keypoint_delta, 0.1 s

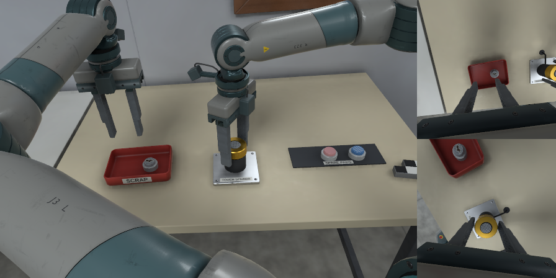R 22 509 592, 0 100 0, 55 0 84, 68. L -228 435 604, 0 100 0, 100 0 1, 52. Camera 563, -5 62 78, 100 8 0

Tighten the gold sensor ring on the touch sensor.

R499500500527500488474500511 L500500500
